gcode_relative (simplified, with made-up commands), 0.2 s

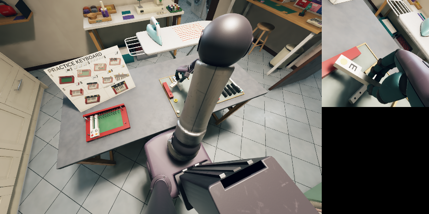R 475 -188 98, 3 1 -100, 92 40 4, 9, tips 15 34 124, 24 58 126, 6 58 125, -10 43 56, -22 41 51. Base. Head -20 60. Camera 4 130 667, 47 -17 -87, -35 -94 0

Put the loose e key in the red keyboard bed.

G91 G1 X-9.2 Y58.6 Z6.4 A-0.1 B0.3 C7.1 S0.0
M100 (thumb) -0.2 -2.1 1.0
M100 (index) 0.0 0.8 0.9
